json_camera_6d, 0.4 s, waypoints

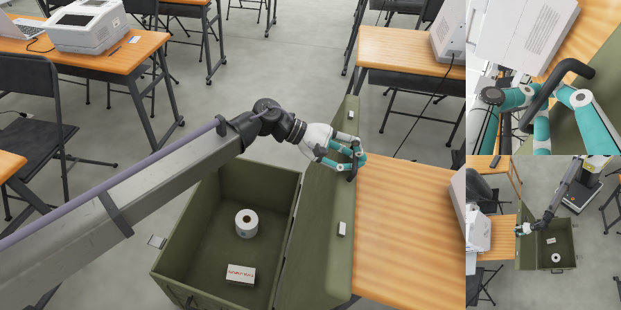R 299 12 614, 91 41 -2, -24 57 78, 0, tips 0 -10 143, 5 0 145, -4 0 145. Camera 1352, -4 -67 -74
{"arm": {"position": [0.299, 0.012, 0.614], "rotation": [-0.337, 0.707, -0.622, -0.241, 0.574, 0.783], "gripper": 0.000, "thumb": [0.000, -0.010, 0.143], "index": [0.005, 0.000, 0.145], "middle": [-0.004, 0.000, 0.145]}}

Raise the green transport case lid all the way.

{"arm": {"position": [0.310, 0.016, 0.613], "rotation": [-0.337, 0.706, -0.623, -0.251, 0.570, 0.782], "gripper": 0.038, "thumb": [0.000, 0.011, 0.128], "index": [-0.030, -0.017, 0.112], "middle": [0.031, -0.017, 0.110]}}
